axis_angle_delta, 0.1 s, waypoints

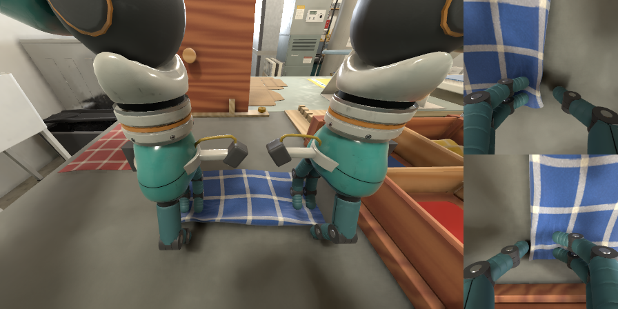R 325 -122 19, -3 0 -100, 100 2 -3, 30, tips 0 -24 146, 12 23 146, -12 23 147. L 319 66 19, -4 0 -100, -100 -2 4, 30, tips 0 24 145, 12 -23 147, -12 -23 146. Base. Head 0 38. Camera 194 0 239, 79 0 -62, 0 -100 0

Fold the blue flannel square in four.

right position: -0.6 0.0 0.0; rotation: -0.11 0.91 -0.39 0.1; gripper: 3.0; thumb: 0.0 0.0 0.0; index: 0.0 0.0 0.0; middle: 0.0 0.0 0.0
left position: -0.7 0.0 -0.1; rotation: -0.84 -0.53 -0.09 0.2; gripper: 3.1; thumb: 0.0 0.0 0.0; index: 0.0 -0.1 0.0; middle: 0.0 0.0 0.0
base: -0.1 0.0 0.0
